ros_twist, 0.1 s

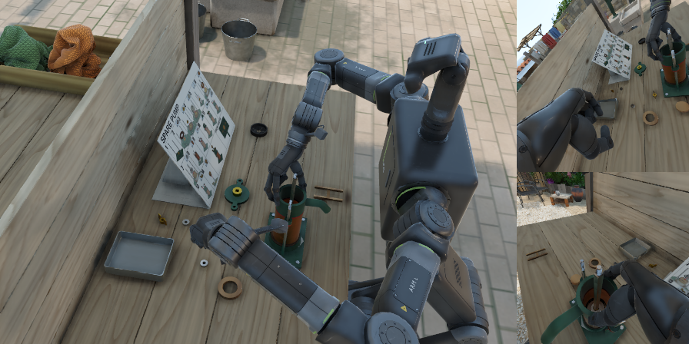R 311 -12 962, -33 38 -86, 82 57 -6, 68, tips 13 5 126, 22 90 128, 6 86 125, -10 43 56, -22 42 51. L 450 306 1102, 5 -7 -100, -53 84 -9, 10, tips 18 -29 106, 18 -65 108, 6 -44 74, -10 -40 66, -21 -39 59. Base. Camera 318 943 2000, 6 -70 -71, -99 -15 6

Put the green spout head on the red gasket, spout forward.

right_twist: {linear: {x: 0.000, y: 0.000, z: 0.000}, angular: {x: 0.00, y: 0.00, z: 0.00}}
right_gripper: {position: 0.052}
right_thumb: {thumb_x: 0.000, thumb_y: 0.000, thumb_z: 0.000}
right_index: {index_x: 0.000, index_y: 0.000, index_z: 0.000}
right_middle: {middle_x: 0.000, middle_y: 0.000, middle_z: 0.000}
right_ring: {ring_x: 0.000, ring_y: 0.000, ring_z: 0.000}
right_little: {little_x: 0.000, little_y: 0.000, little_z: 0.000}
left_twist: {linear: {x: 0.000, y: 0.000, z: 0.000}, angular: {x: 0.00, y: 0.00, z: 0.00}}
left_gripper: {position: 0.010}
left_thumb: {thumb_x: 0.000, thumb_y: 0.000, thumb_z: 0.000}
left_index: {index_x: 0.000, index_y: 0.000, index_z: 0.000}
left_middle: {middle_x: 0.000, middle_y: 0.000, middle_z: 0.000}
left_ring: {ring_x: 0.001, ring_y: 0.001, ring_z: 0.011}
left_little: {little_x: 0.000, little_y: 0.000, little_z: 0.000}
cmd_vel: {linear: {x: 0.000, y: 0.000}, angular: {z: 0.00}}
